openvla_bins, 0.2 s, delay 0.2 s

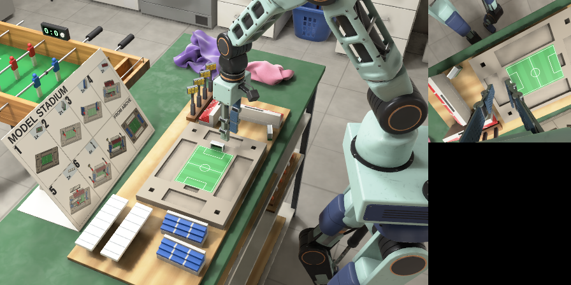R 44 -36 1415, -2 75 66, -58 53 -62, 31. Base. Camera 1016, 0 -74 -67

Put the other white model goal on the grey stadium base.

156 118 140 128 168 164 52 128 128 128
